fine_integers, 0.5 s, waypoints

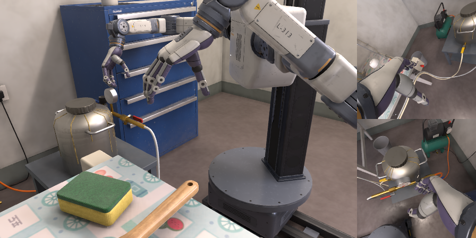R 579 -122 286, -44 52 -74, 88 6 -48, 57, tips 15 11 124, 21 83 125, 4 83 125, -13 84 122, -28 86 110. L 413 474 418, 0 0 -100, -100 0 0, 96, tips 15 12 123, 21 -106 124, 4 -106 125, -13 -107 122, -28 -104 102. Base. Camera 482 1045 621, -11 -90 -42, -99 13 -4
57870,-12175,28588,-17691,-16215,-355,5741,1455,1072,12438,2130,8318,12545,411,8308,12494,-1252,8374,12164,-2768,8620,10956,41271,47444,41847,-22204,22217,9,9600,1501,1196,12309,2112,-10565,12424,400,-10618,12530,-1256,-10692,12154,-2816,-10436,10223,0,0,0

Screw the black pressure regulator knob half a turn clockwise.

62353,-11755,30444,-16599,-22296,-217,6067,1453,822,12439,2132,8473,12546,410,8502,12493,-1256,8568,12163,-2782,8837,10954,41273,47444,41839,-22206,22221,3,9600,1501,1195,12310,2112,-10563,12425,400,-10616,12531,-1257,-10692,12153,-2817,-10435,10224,-12,10,1
